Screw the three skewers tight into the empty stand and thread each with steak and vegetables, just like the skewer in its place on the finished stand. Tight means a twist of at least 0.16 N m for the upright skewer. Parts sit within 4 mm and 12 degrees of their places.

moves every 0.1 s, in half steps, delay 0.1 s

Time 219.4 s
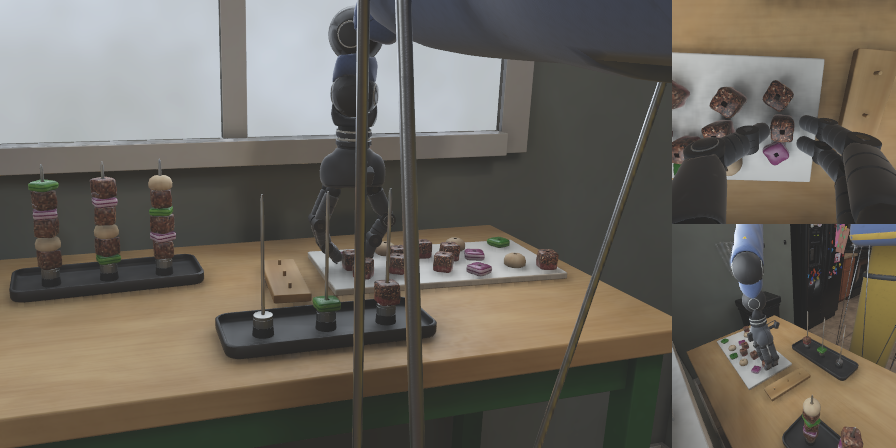C515 R508592550499600500403499477036t500470677i515529678m485528678e593444518

R502502498t500505500i500496500m500496500
R499502496
Rt500505500i500496500
Rt500505500i500496500m500496500
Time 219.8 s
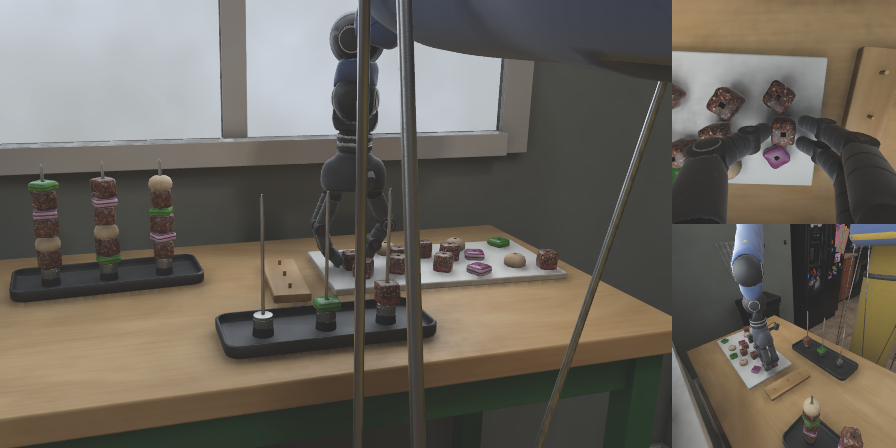C515 R508593550499600500403499477029t500474677i515526678m485526678e593445518

R500498498t500500499i500496500m500496500
Rt500502499i500499500m500499500
Rt500505498i500497499m500497499
Rt500509497i500496498m500496498
R500494498
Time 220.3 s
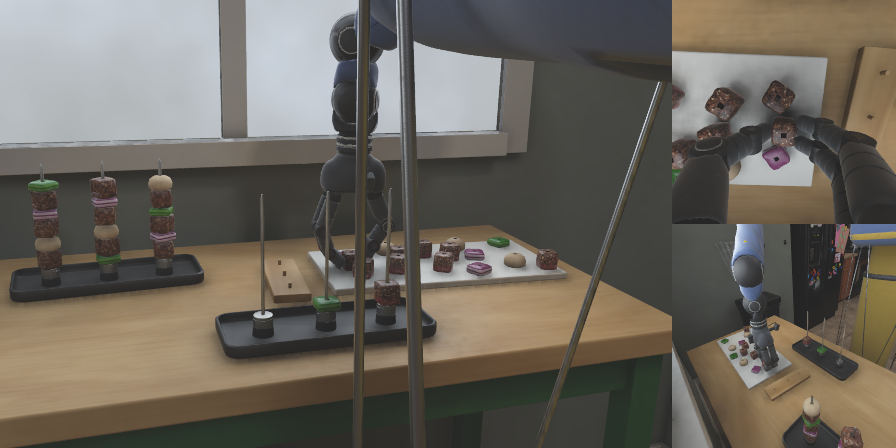C515 R508593550499600500403499477027t500475676i515524678m485524678e593445518

R500486498t500508498i500495499m500495499
R500474498i500495499
R499458494
R496434489m500494498
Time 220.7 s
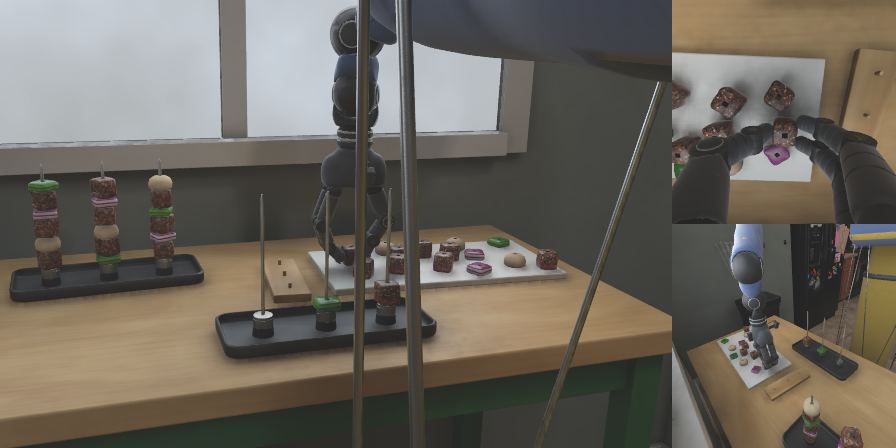C515 R509589550499600500403499477026t500476676i515525678m485525678e595442519

R490414481e510450508
R484404470e505444507
R480398461e507446507
R477398455e505444505
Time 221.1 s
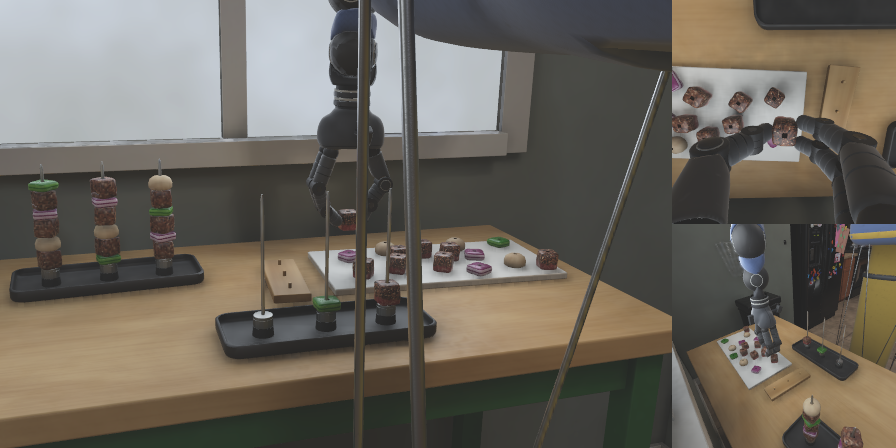C515 R506569544499600501403499477026t500476676i515525678m485524678e599430520

R474400450500498498500
R469406441
R462422426498498498500
R453440413498496498500
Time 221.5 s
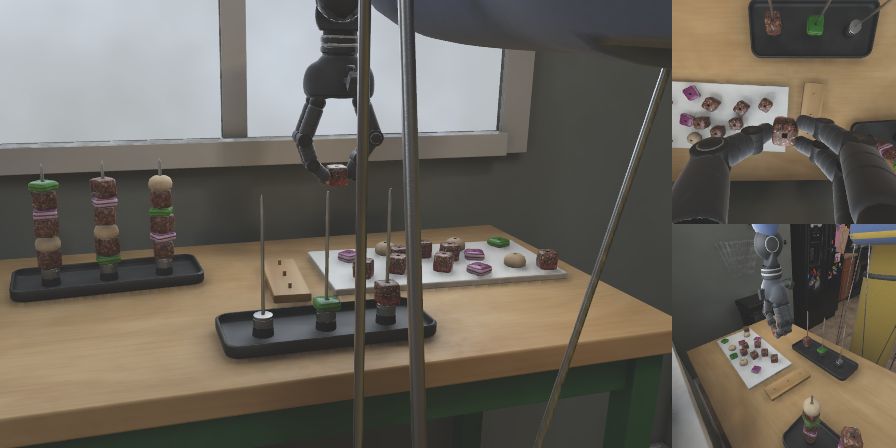C515 R499549531499600501403499475026t500476676i515525678m485524678e599419521

R449458404e455484498
R446476398498496498500e448494495
R446488398e444506494
R447494400500498500500e440508493
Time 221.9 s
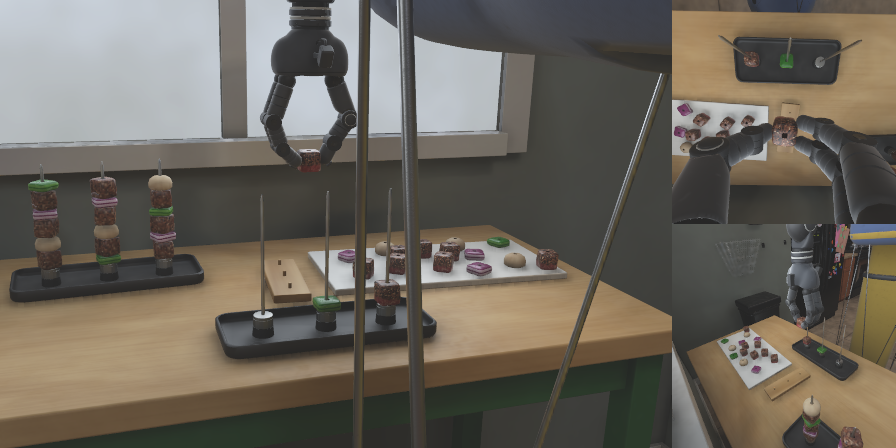C515 R488543510499600501404499473026t500476676i515525678m485524678e588417520

R451500401500496500500
R457496410
R466496427498498500500
R474496448e468504494
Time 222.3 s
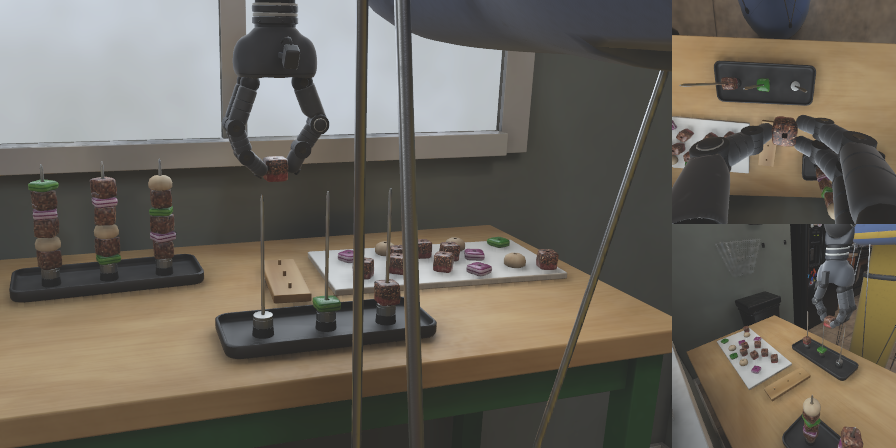C515 R479543492499600501404499471026t500476676i515525678m485524678e576419518

R483496463e469484496
R489496476e477470494
R493494483e485476497
R496496489e491492498
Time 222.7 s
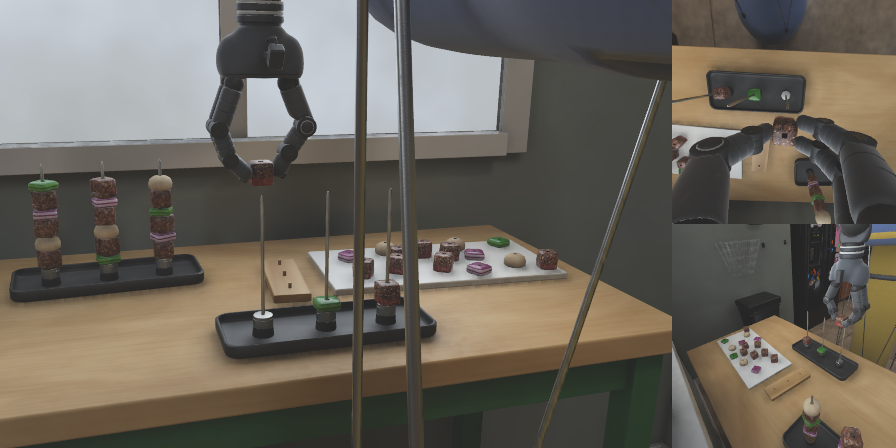C515 R476543486499600501404499471026t500476676i515525678m485524678e570414517

R497498493
hold
R499500496500498500500
hold
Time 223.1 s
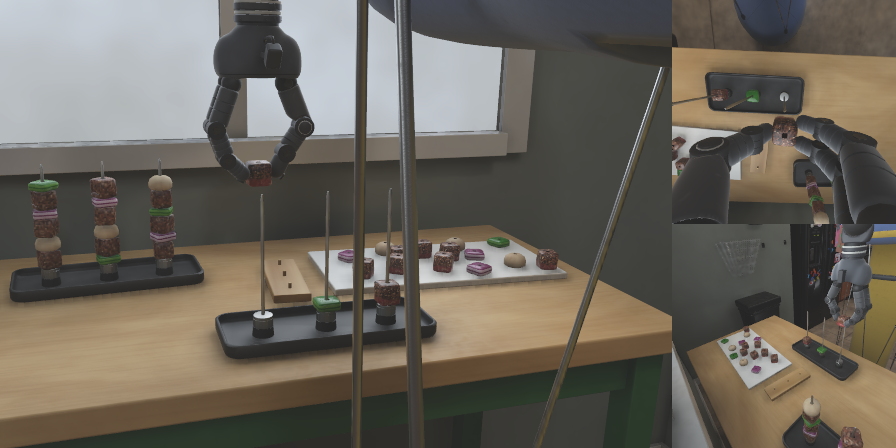C515 R476543485499600500405499470026t500476676i515525678m485524678e570414517

hold
hold
R502498489
R505498483
R506500478
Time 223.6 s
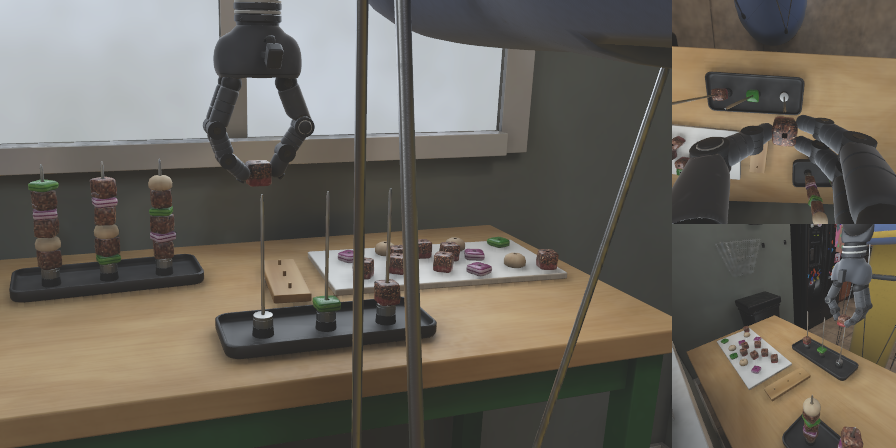C515 R476543484499600500405499470026t500476676i515525678m485524678e570414517

R506502478
R503504483
R500506490
R499510496
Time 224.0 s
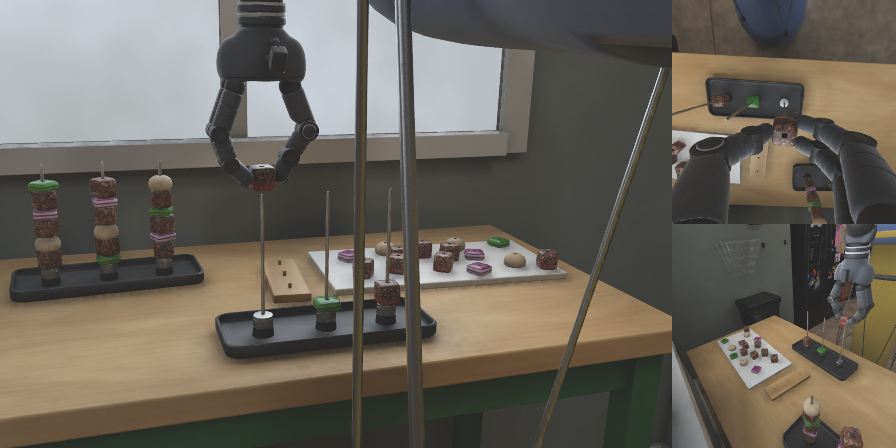C515 R477544481499600500405499470026t500476676i515525678m485524678e570415517

R500514498
R498522498
R497534496
R499554496e493536497
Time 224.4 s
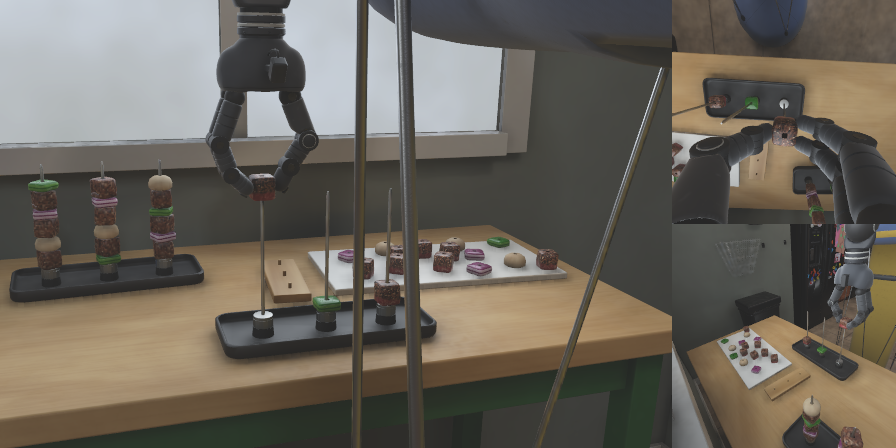C515 R477549481499600500405499470026t500476676i515525678m485524678e569420517

R500570498502500502500e491544496
R500568498513500504500
R503558493524500508500
R502548489532500510500
